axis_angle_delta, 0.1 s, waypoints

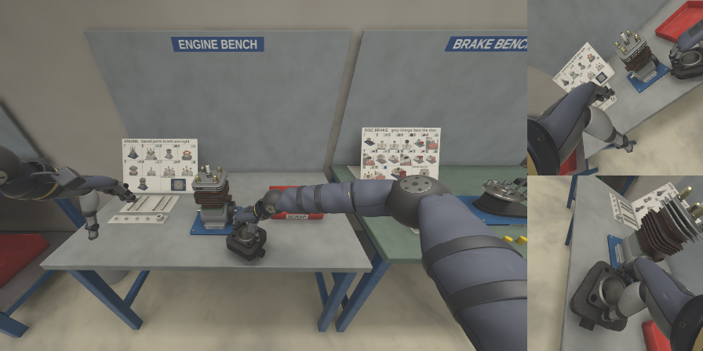R 560 111 89, 1 1 -100, 43 90 1, 80, tips 12 -1 125, 19 94 126, 4 95 125, -13 95 122, -27 94 107. L 413 398 310, 0 0 -100, -100 0 0, 96, tips 15 12 123, 21 -106 124, 4 -106 125, -13 -107 122, -28 -104 102. Base. Head 5 33. Camera 139 7 623, 84 8 -54, 9 -100 0

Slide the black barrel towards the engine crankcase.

right position: -0.2 0.4 0.0; rotation: -0.41 0.67 0.61 0.8; gripper: 6.5; thumb: 0.2 2.2 0.0; index: 0.1 -1.0 0.1; middle: 0.0 -0.4 0.0; ring: 0.0 -0.2 0.0; little: 0.0 0.2 0.0
left position: -0.1 0.1 0.0
base: 0.0 0.0 0.0
